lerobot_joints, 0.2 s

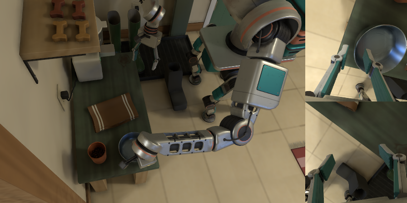R joints 133 10 -100 105 -133 84 -154, 600 58 142, 16 19 -97, 74 -67 -1, 100. L joints 81 47 -18 76 101 -122 55, 706 524 83, 3 -15 -99, 17 -97 16, 35. Torso joints 16. Camera 792 825 1080, -17 -49 -86, -98 21 7
{"right_j1.pos": 132.5, "right_j2.pos": 10.4, "right_j3.pos": -100.2, "right_j4.pos": 105.0, "right_j5.pos": -133.4, "right_j6.pos": 84.0, "right_j7.pos": -153.8, "right_grip.pos": 70, "left_j1.pos": 81.5, "left_j2.pos": 47.3, "left_j3.pos": -18.1, "left_j4.pos": 76.0, "left_j5.pos": 101.0, "left_j6.pos": -121.9, "left_j7.pos": 55.0, "left_grip.pos": 25, "t1.pos": 15.8}

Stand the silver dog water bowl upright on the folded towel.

{"right_j1.pos": 132.5, "right_j2.pos": 10.4, "right_j3.pos": -100.2, "right_j4.pos": 105.0, "right_j5.pos": -133.4, "right_j6.pos": 84.0, "right_j7.pos": -153.8, "right_grip.pos": 70, "left_j1.pos": 79.6, "left_j2.pos": 45.5, "left_j3.pos": -17.8, "left_j4.pos": 74.4, "left_j5.pos": 96.7, "left_j6.pos": -118.0, "left_j7.pos": 51.7, "left_grip.pos": 24, "t1.pos": 15.8}
